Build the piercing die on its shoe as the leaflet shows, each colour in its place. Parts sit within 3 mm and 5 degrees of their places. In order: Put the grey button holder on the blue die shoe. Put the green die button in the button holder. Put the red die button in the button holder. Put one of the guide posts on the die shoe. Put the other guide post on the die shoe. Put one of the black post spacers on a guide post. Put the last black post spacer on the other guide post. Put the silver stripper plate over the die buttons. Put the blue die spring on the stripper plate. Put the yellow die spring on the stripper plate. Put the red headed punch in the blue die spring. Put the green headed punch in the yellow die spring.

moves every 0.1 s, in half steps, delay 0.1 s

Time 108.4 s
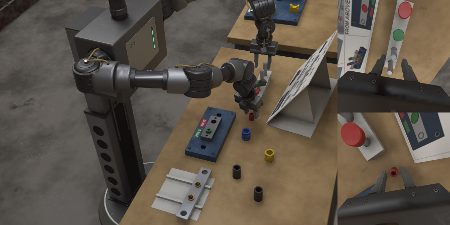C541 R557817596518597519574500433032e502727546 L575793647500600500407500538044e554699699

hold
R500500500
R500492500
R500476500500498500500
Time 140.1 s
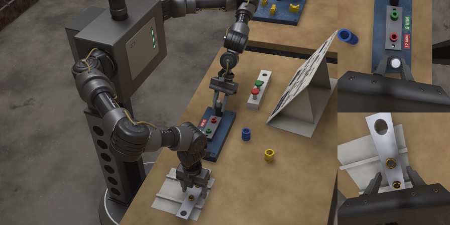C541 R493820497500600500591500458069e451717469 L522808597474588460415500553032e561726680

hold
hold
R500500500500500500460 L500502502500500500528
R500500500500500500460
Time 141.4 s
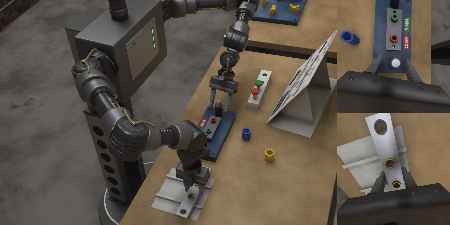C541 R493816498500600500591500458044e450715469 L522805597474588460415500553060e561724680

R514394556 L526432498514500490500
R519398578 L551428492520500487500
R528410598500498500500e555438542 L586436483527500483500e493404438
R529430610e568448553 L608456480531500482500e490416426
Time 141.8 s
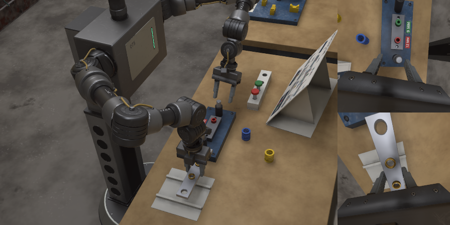C541 R495799508500600500591500459044e453705472 L528792596480593468415500553060e561712675

R531444620502496500500e579456565 L625478474532500480500e485436413
R531454622e581464573 L625494474530500480500e483460405
R532464624e581472581 L616510478528500481500
R532472626e581478588 L599520482525500484500
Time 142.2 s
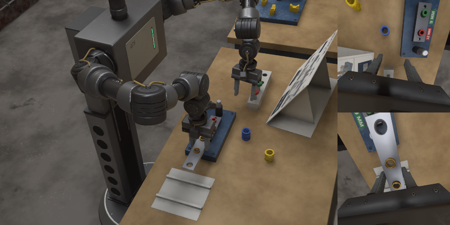C541 R501789530500600500592500460044e467696483 L551788592492599488415499553060e559699660

R531480628500498498500e581486596 L569530488519500485500
R531484628e576492601 L542530494514500488500
R531492628500496500500e570496604 L518522500
R530498626e565504606
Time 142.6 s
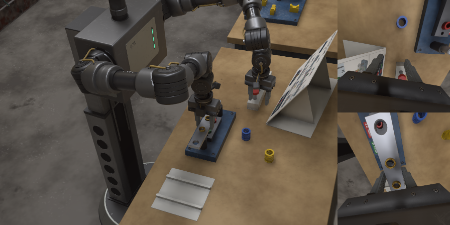C541 R507787554500600500592500461044e482694501 L563793589499600500415500553060e556699647

R527508613e555510600
R523518595e544522580
R514528556e527522553
R506530525
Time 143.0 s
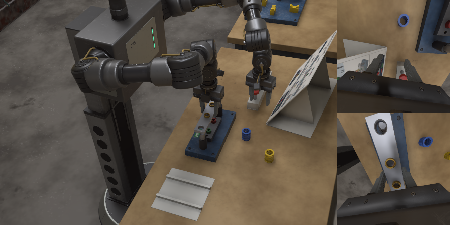C541 R512790574499600500592500462044e493696520 L564794590500600500415500553060e556700645

R499520502
hold
hold
hold
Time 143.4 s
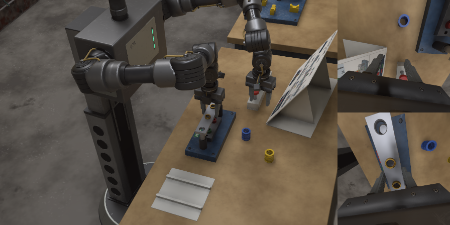C541 R512794576500600500592500462044e495700523 L564794589500600500415500553060e556700645

hold
hold
R501500498502500500500
R503508497
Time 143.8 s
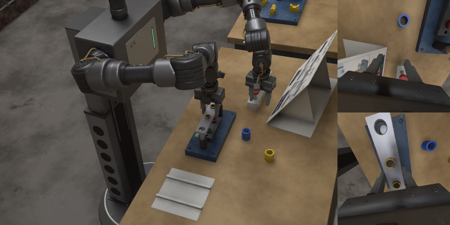C541 R512794576500600500592500462044e495700523 L564794590500600500415500553060e556700645

R501512498
R500514500
R500518500500500498500
R500524500
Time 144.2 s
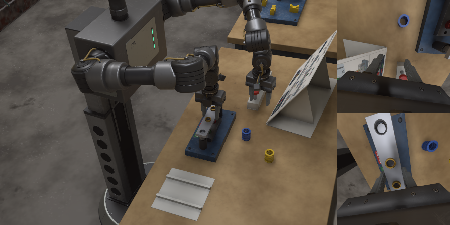C541 R513797575500600501592501462044e495702522 L564794589500600500415500553060e556700646

R498526500
R498522500
R500510500
hold
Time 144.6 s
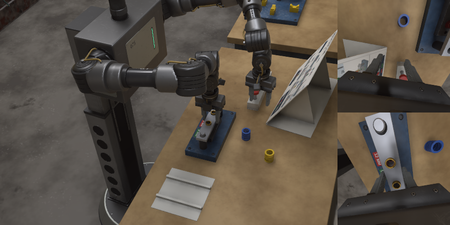C541 R513803575500600501592500462044e496706523 L564794589500600500415500553060e556700646

L498498500
hold
hold
R498500500500500500516
hold
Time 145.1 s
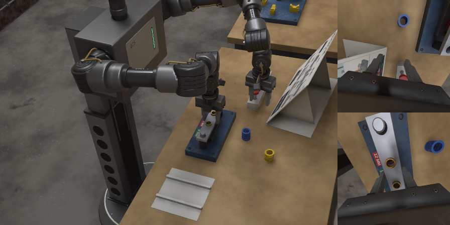C541 R513803575500600501592500462044e497707523 L563794589500600500415500553060e556700645

hold
hold
R500492500
R501476498
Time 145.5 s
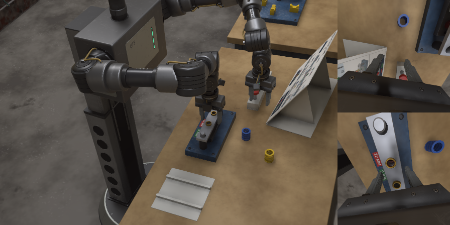C541 R513803575500600501592500462060e497707523 L563794589500600500415500553060e556700645

R505458485
R511450458
R522452427
R529462398
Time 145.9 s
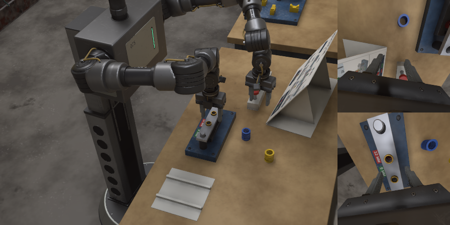C541 R514797573501600500592500462060e495702520 L563794590500600500415500553060e556700645

R536472382 L496496493
R536482376 L488490484
R538488376 L476490467
R536496376e463490447 L459500448
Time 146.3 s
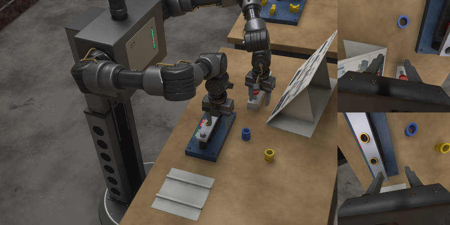C541 R520791552500600501592500462060e487697506 L563793588500600500415500553060e556699645

R534502383 L446520431
R530510394 L440540422
R524516418 L445556427
R517522444 L458564444
